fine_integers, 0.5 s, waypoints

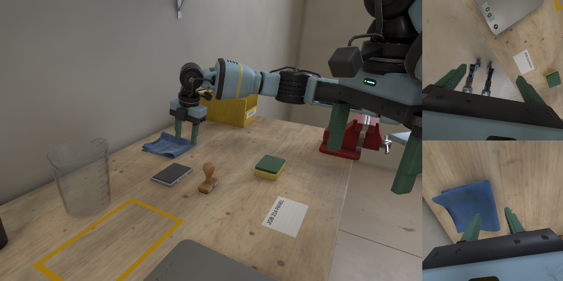R 579 -619 53, 8 -10 -99, -71 69 -12, 51. L 428 -60 238, 0 0 -100, 0 -100 0, 110. Camera 718 202 403, -24 -88 -40, -97 26 2
57868,-61892,5324,-11999,28594,-1849,5114,42836,-5965,23792,31376,-2,20,11000

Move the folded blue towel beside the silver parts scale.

58097,-62035,1360,-12144,28412,-2056,5114,42839,-5960,23791,31377,-2,18,11000
